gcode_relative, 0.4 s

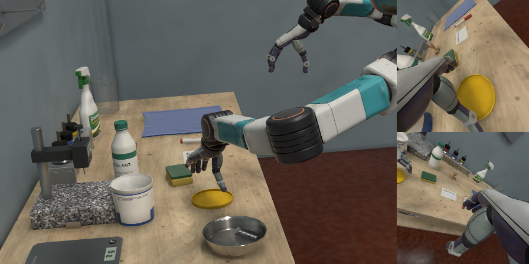R 470 -1 290, 0 0 -100, 91 42 0, 89, tips 15 -4 122, 21 99 120, 4 100 123, -12 100 119, -29 98 100. L 463 375 56, 0 0 -100, -91 42 0, 93, tips 15 29 110, 21 -123 106, 4 -125 110, -12 -124 107, -30 -118 84. Camera -585 1486 714, 66 -68 -32, -73 -68 -7

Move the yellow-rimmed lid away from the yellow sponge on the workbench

T1 G91 G1 X0.0 Y0.0 Z0.0 A0.0 B0.0 C0.0 S88.7
T2 G91 G1 X-8.6 Y3.8 Z83.4
